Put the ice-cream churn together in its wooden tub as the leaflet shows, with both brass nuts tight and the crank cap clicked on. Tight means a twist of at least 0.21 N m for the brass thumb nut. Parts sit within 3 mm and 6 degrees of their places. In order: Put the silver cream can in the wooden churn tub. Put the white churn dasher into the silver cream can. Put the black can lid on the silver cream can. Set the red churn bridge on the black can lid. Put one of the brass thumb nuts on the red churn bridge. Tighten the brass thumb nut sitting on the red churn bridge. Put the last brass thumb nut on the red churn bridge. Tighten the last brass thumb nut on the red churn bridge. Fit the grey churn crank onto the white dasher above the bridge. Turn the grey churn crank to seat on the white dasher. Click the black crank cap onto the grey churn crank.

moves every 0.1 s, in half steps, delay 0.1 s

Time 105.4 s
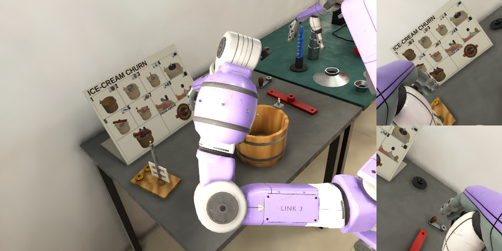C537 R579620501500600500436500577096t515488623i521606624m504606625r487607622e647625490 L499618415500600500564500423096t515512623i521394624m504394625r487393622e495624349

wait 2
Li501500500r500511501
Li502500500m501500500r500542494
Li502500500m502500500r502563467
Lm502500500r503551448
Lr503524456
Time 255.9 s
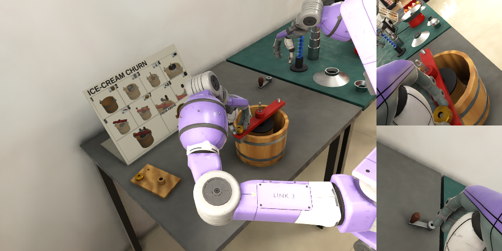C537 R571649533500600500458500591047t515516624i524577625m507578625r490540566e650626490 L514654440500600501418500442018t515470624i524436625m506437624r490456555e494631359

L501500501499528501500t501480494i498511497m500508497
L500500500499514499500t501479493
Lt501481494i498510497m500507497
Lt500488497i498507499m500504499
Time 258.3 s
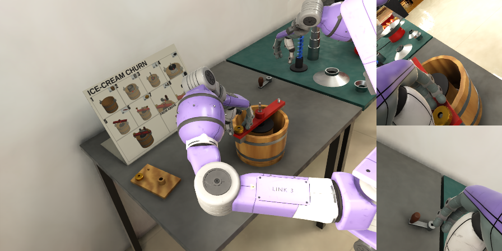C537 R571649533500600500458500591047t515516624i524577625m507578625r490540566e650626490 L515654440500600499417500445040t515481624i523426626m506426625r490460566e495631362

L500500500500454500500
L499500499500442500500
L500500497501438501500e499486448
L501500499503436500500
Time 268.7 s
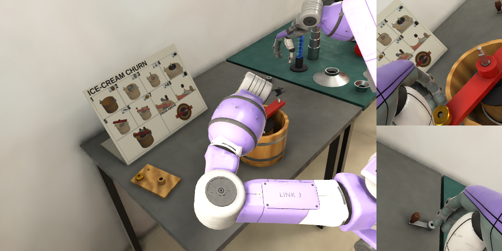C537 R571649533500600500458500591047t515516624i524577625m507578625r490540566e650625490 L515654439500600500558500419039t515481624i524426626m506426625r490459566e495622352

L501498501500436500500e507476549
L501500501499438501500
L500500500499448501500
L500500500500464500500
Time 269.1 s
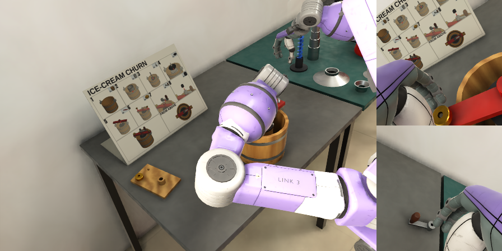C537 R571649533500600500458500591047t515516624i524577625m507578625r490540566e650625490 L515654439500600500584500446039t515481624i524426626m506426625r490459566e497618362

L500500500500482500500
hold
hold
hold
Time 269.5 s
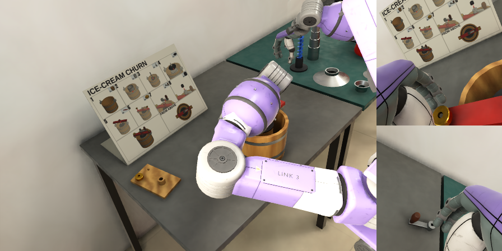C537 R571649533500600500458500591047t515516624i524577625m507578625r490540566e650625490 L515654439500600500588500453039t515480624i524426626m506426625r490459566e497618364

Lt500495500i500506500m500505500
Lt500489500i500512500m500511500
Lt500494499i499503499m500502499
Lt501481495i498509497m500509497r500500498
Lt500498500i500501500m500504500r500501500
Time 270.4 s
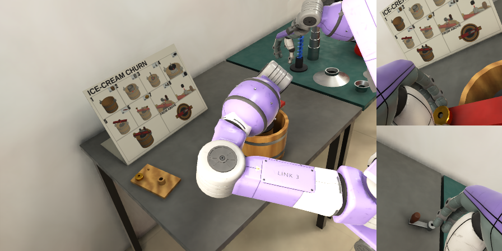C537 R571649533500600500458500591047t515516624i524577625m507578625r490540566e650625490 L515654439500600500588500453020t515470624i523434625m506435624r490460565e497618364

Lt503476491i499511497m499511496r500500497
Lt503473490i498514496m500513495r500500497
Lt503470487i498516495m500515494
Lt504469487r500500497
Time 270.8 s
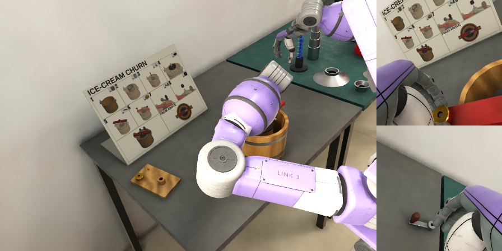C537 R571649533500600500458500591047t515516624i524577625m507578625r490540566e650625490 L515654439500600500588500453019t515470624i524436625m506436624r490460561e497618364

Lt503470488i498514496m500513495r500499497
Lt503472489i498513496m500512495
Lt503473489i498512496r500499497
Lt503475491m499511496r500499498
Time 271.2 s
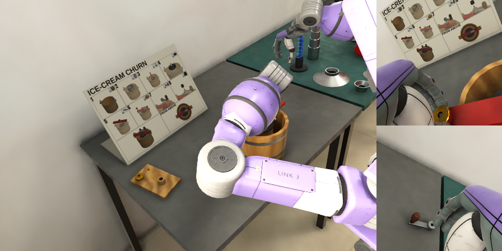C537 R571649533500600500458500591047t515516624i524577625m507578625r490540566e650625490 L515654439500600500588500453019t515470624i524435625m506436624r490459558e497618364

Lt502477492i498510497m499510496
Lt502479493m499509497r500499499
Lt502480493i499509497m500508497r500499499
hold
L500500500500506500500t502481494
L499500499500516500500t502480493
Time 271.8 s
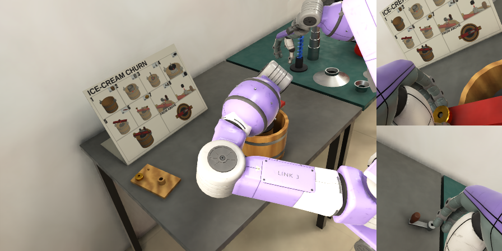C537 R571649533500600500458500591047t515516624i524577625m507578625r490540566e650625490 L515654439500600500588500452019t515470624i524435625m506436625r490457556e497618364

L497500500500526500500e496502475
L499500501500538500500
L499500501500546500500t501479493i498510497
L499500501501548499500
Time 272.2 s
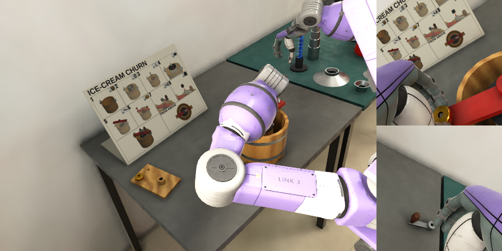C537 R571649533500600500458500591047t515516624i524577625m507578625r490540566e650625490 L515654439499600500572500431019t516470624i524435625m506436624r490457556e496620357

L499500501501548499500
L499500501500548500500
L499500501500548500500
L499500501500550500500t500478492e497510470
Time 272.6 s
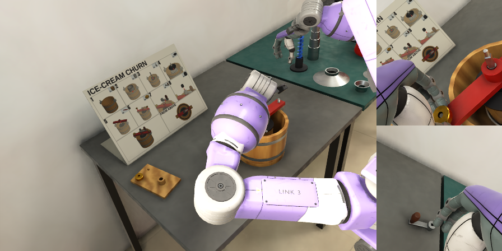C537 R571649533500600500458500591047t515516624i524577625m507578625r490540566e650625490 L515654439500600500544500410019t516470624i524435625m506436624r490457556e495623350

L499500501500548500500
L499500501501548499500
L499500501500548497500
L499500501500548500500
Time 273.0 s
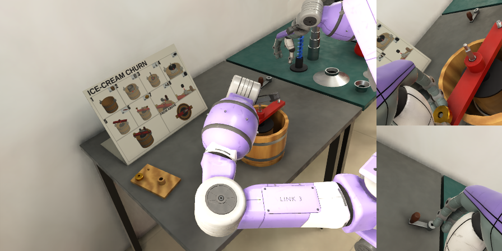C537 R571649533500600500458500591047t515516624i524577625m507578625r490540566e650624490 L515654439500600500510500401019t516470624i524435625m506436624r490457556e495626346

L499500501500548500500
L499500501500550500500
L500502503500548500500
L500502503500548500500e499502516
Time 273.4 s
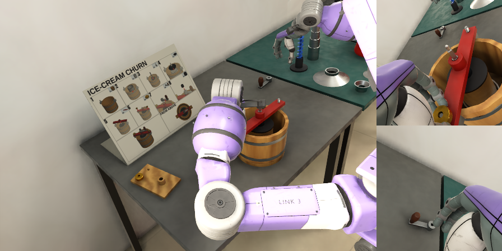C537 R571649533500600500458500591047t515516624i524577625m507578625r490540566e650624490 L515654439499600500475500403019t516470624i524435625m506436624r490457556e494628347

L501502501499548499500
L501500501499550499500
L500500503499550499500
L499502501500548500500
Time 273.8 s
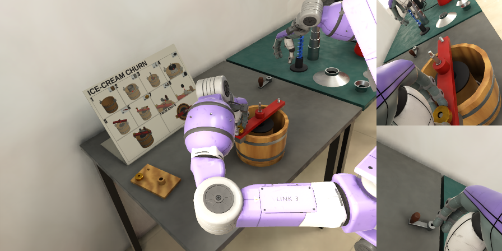C537 R571649533500600500458500591047t515516624i524577625m507578625r490540566e650624490 L514654440500600500439500421019t515470624i524435625m506436624r490457556e494629352

L500502503500548500500
L501500501500548500500
L501500501500544500500
L500502503497534500500
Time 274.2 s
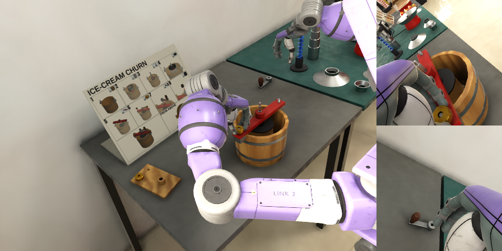C537 R571649533500600500458500591047t515516624i524577625m507578625r490540566e650624490 L514654440500600501417501444019t516470624i524435625m506436624r490457556e495631360

L500502503497522500500
hold
hold
Lt499484495i499508498m500507498
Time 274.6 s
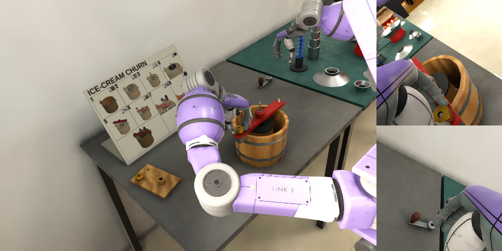C537 R571649533500600500458500591047t515516624i524577625m507578625r490540566e650624490 L514654440500600500413500450019t516470624i524435625m506436625r490457556e495631363

Lt500494498i500503499m500502499
Lt500501500i500499500m500499500
Lt500501500i500499500m500499500
L500500500t500501500i500498500m500498500
Lt500502500i500497500m500497500
Lt499506500i500494500m500494500r500501502
Lt499508500i500493500m500493500r500501505
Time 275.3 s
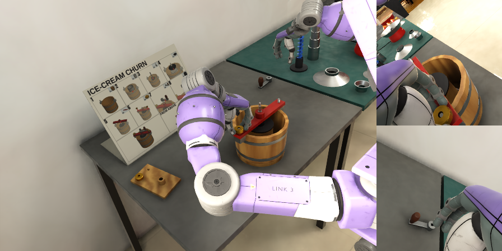C537 R571649533500600500458500591047t515516624i524577625m507578625r490540566e650624490 L514654440500600500414500450028t516474624i524430625m506432625r490457556e495631363

Li500496500r500501505
Lr500501505
Lm500498501r500501505
Lr500501505
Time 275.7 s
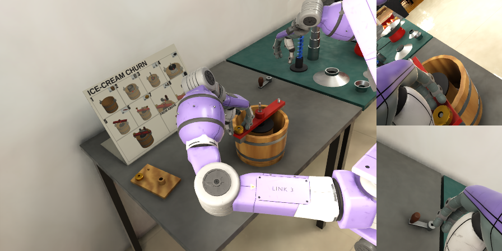C537 R571649533500600500458500591047t515516624i524577625m507578625r490540566e650624490 L514654440500600500414500450039t515481624i524426625m506427625r490459563e495631363

hold
hold
L500500500500488500500e498494485
L500500500500472500500
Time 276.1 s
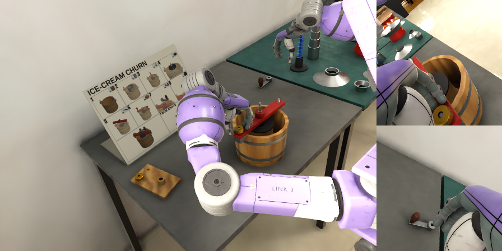C537 R571649533500600500458500591047t515516624i524577625m507578625r490540566e650625490 L514654440500600500415500447040t515481624i524426625m506426625r490460566e495631362

L500500500500456500500
L500500500500444500500
L501500499500438500500
L501500499501436501500e499490453
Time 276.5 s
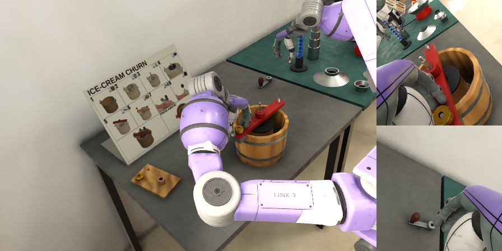C537 R571649533500600500458500591047t515516624i524577625m507578625r490540566e650625490 L514654440500600499441499419040t515481624i524426625m506426626r490460566e494630353

L501500499501436501500
L501500499501436499500
L501500499501436499500
L501500499500436500500e502482486
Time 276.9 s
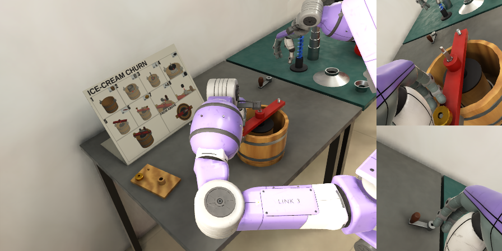C537 R571649533500600500458500591047t515516624i524577625m507578625r490540566e650625490 L515654439500600500491500400040t515481624i524426625m506426626r490460566e494628347

L501500501500436500500
L500500500500436500500
L500500500500436500500
L500498500500436500500
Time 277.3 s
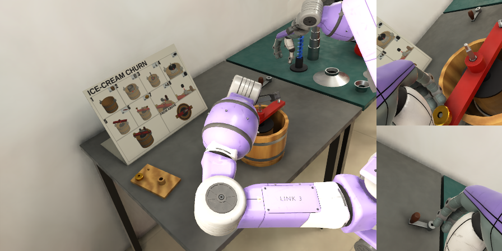C537 R571649533500600500458500591047t515516624i524577625m507578625r490540566e650625490 L515654439500600500532500405040t515481624i524426625m506426626r490460566e495624348

L500498500500436500500e503476532
L501500501500436500500
L501500501500436500500
L501502501500438500500
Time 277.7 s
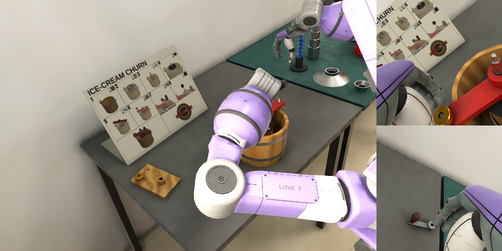C537 R571649533500600500458500591047t515516624i524577625m507578625r490540566e650625490 L515654439500600500575500434040t515481624i524426625m506426626r490460566e496619357

L500500500500450500500e511480545
L500500500500464500500
L500500500500480500500
hold
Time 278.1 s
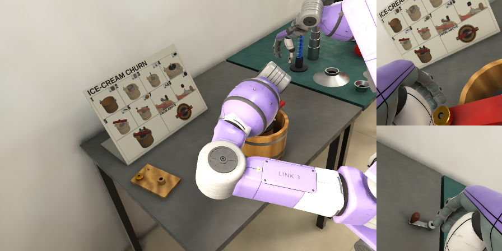C537 R571649533500600500458500591047t515516624i524577625m507578625r490540566e650625490 L515654440500600501588500453040t515481624i524426625m506426626r490460566e497617364

hold
Lt500498501i500502501m500503500
Lt500492501i500507501m500509500
Lt500489500i500511500m500511500
Lt501488497i499506498m500506498r500500499
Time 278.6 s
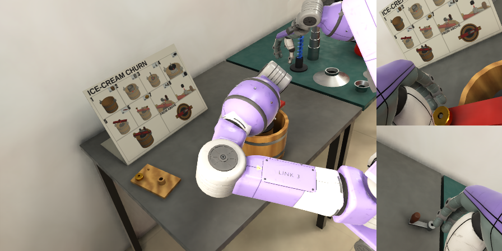C537 R571649533500600500458500591047t515516624i524577625m507578625r490540566e650625490 L515654440500600500588500453030t515477625i524431626m506431626r490460566e497617364

Lt500499500i500503500m500502500r500501500
Lt500495499i499504499m500503499
Lt502481495i499512498m500510497r500500498
Lt504466486i497518494m499517493r500500497
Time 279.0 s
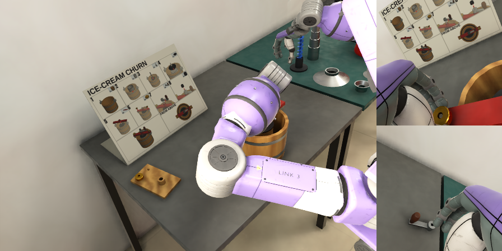C537 R571649533500600500458500591047t515516624i524577625m507578625r490540566e650625490 L515654440500600500588500453020t515472624i524436625m506436625r490460565e497617364

Lt504464484i497518493m499517492r500500497
Lt503468487i497517494m500515493r500500497
Lt503473490i498514495m500513495r500500497
Lt502477492i498512496m500511496r500500497
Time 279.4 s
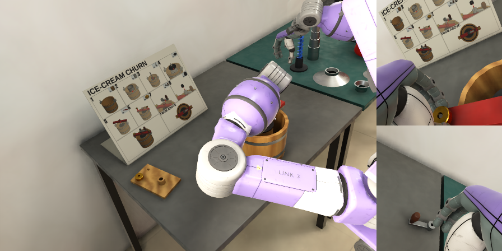C537 R571649533500600500458500591047t515516624i524577625m507578625r490540566e650625490 L515654440500600500588500453018t515471624i524437625m506437625r490460561e497617364

Lt502481494i498510497m500509497r500499497
Lt501485496i499508498m500507498r500499497
Lt501488497i499506498m500505498
Lt500491498i499505499m500504498r500499498
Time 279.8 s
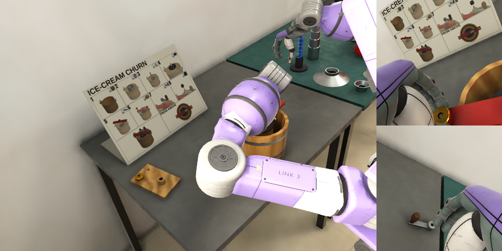C537 R571649533500600500458500591047t515516624i524577625m507578625r490540566e650625490 L515654440500600500588500453020t515472624i524436626m506437625r490458557e497617364

Lt500492498
Lr500499499
Lt500490498r500499499
Lr500499499
L500500500500510500500t500489497i499506498
L500500500500522500500
L500500500500534500500t500490497
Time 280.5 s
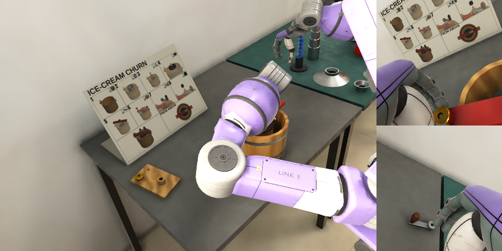C537 R571649533500600500458500591047t515516624i524577625m507578625r490540566e650625490 L515654440500600500586500448020t515472624i524437626m506437625r490457556e497617362

L500500500500542500500t500489497m500505498
L500500500500546500500t501487497i499507498m500506498
L499500499500548500500t501485496i499508498m500507498e497510462
L500500500500546500500
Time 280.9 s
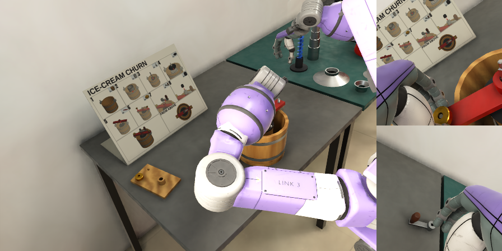C537 R571649533500600500458500591047t515516624i524577625m507578625r490540566e650625490 L515654440500600500562500422020t515472624i524437626m506437625r490457556e495620354

L500500500500546500500m500507497
L500500500501548499500t500487496m500506497
L500500500501550499500
L501500499500548500500t500488497i498506498m500505498
